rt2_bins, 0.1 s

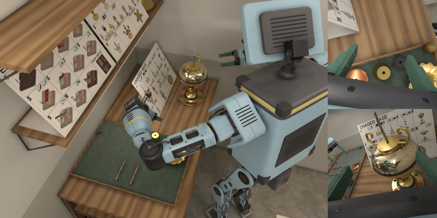R 462 -96 324, 53 81 -25, 79 -58 -20, 110. L 407 386 186, 14 -58 -80, -97 -24 0, 82. Base. Camera -439 818 1274, 58 -34 -74, -51 -86 -1

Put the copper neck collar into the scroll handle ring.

0 128 128 128 128 128 128 1 130 143 119 128 128 128 65 128 128 128
